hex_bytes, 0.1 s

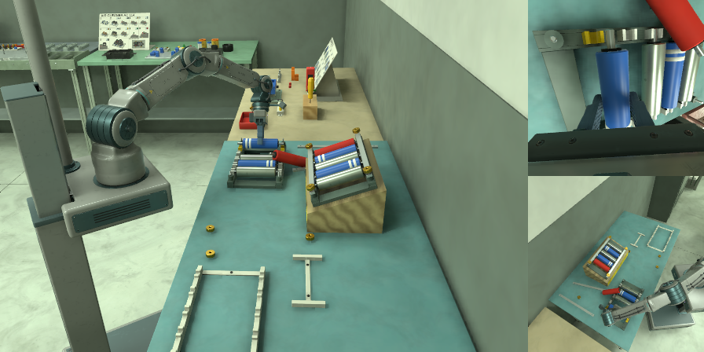R -34 720 1694, -4 90 -43, -7 -43 -90, 39. Base. Camera 1637, -1 46 89, 100 3 0

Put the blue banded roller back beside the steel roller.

7FE86682F800800800B94800800800
